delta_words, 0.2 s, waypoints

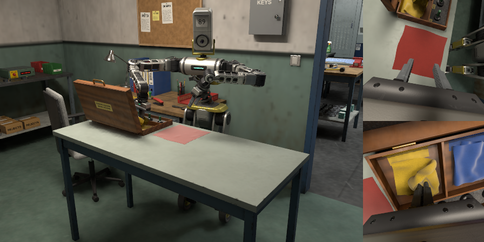R -269 610 1972, -12 99 9, -78 -15 61, 3. L 62 474 1821, -42 85 32, 61 0 79, 49. Base. Camera 680, 0 30 95, 100 1 0

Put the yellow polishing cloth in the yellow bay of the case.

R right 8 down 10 near 8 tipnear 1 tipright 1 open 2 B500500500
